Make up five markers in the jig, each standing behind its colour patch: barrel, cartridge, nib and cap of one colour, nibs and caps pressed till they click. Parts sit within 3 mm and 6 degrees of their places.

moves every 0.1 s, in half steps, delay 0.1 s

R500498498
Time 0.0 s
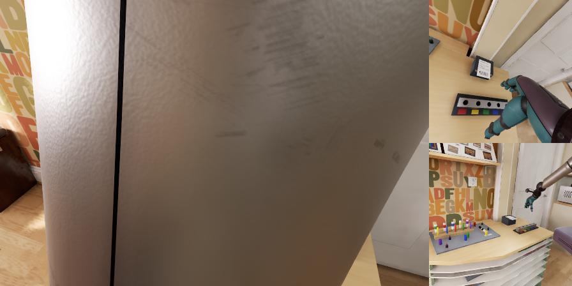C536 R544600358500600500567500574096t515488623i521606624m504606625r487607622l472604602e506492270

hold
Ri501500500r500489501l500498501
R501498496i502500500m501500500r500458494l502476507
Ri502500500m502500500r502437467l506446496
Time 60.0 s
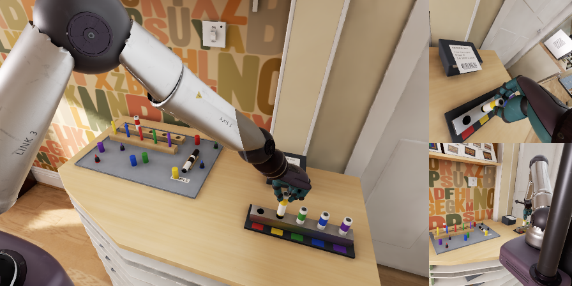C536 R550628365501600501596499528010t515533625i524560625m505558626r490543556l478542551e465515327

hold
R498500500
R496502501499502496500
R496506501497500494500
R494508501
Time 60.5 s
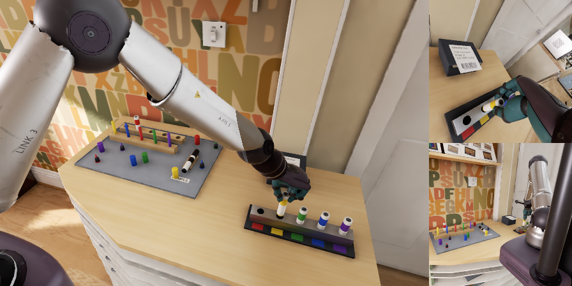C536 R550628365502600500596498527010t515533625i524560625m505558626r490543556l478542551e465516328

R496510499
R498510498
R498512498
R498510498
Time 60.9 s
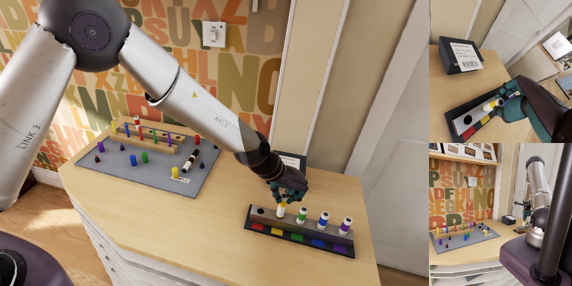C536 R549630366504600499596497528010t515533625i524560625m505558626r490543556l478542551e463517332

R498510500
R498510500
R500512500
R500512498
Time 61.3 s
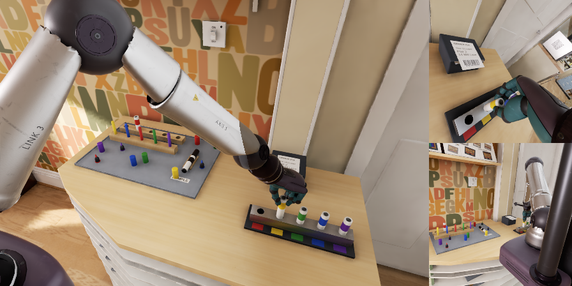C536 R549632366504600499596497528010t515533625i524560625m505558626r490543556l478542551e464518333

R498512498
R498510498
R498510500
R498510500
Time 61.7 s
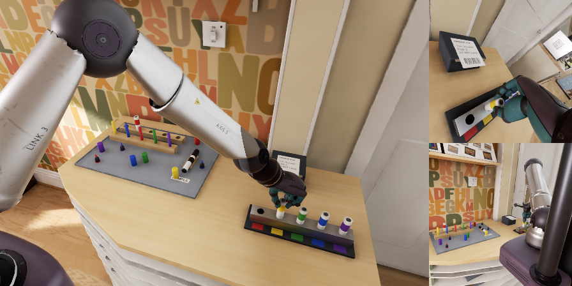C536 R549635366504600499596497528010t515533625i524560625m505558626r490543556l478542551e465519334

R498510500
R498512498
R498512498
R498512498
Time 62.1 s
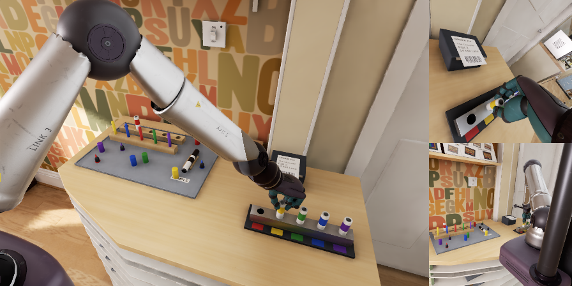C536 R549637366504600499596497528010t515533625i524560625m505558626r490543556l478542551e465521335

hold
R498504498
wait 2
R498498500t500509497i499495498m500495498
R498492500t500499500i500499500m500499500
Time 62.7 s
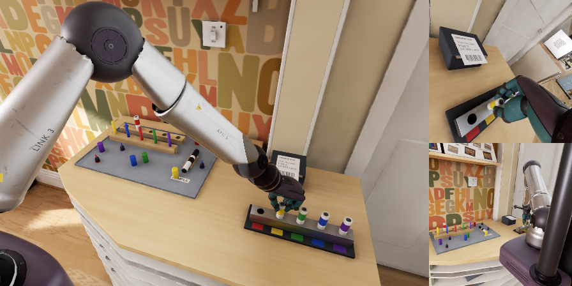C536 R549638366504600499596496528010t515533625i524560625m505558626r490543556l478542551e466522336

R498476500t500498500i500502500m500502500
R496456499t500497500i500505500m500504500
R482440514500496498500t500491500i500511500m500513500r500499502l500499501
R462436531500492500500t500488499i500514500m500516499r501497503l501498505
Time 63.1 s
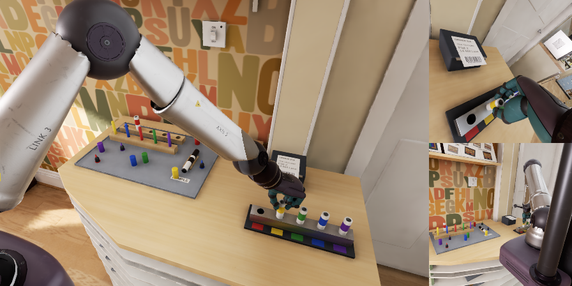C536 R549634366504600499596496528017t515530625i524563625m505561626r490543556l478542551e463518334

R432452558500486500500t500492499i500509500m501511499r500499505l500499503
R412472575500480502500t500497500i499503500r500499503l501499505
R398490586500476502500m501500500r500500502l501499504
R396496588500476502500r500501504
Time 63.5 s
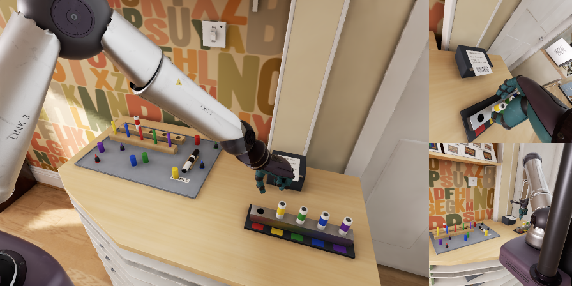C536 R539626375504600499594496535039t515520624i524574625m506574625r490541560l478540555e456513335

R394498587500476500500r500501504l500499502
R396498588500476500500r500500502l500500502
R396498589500476502500r500499501l500500501
R396498589500476502500r500499501e457496525
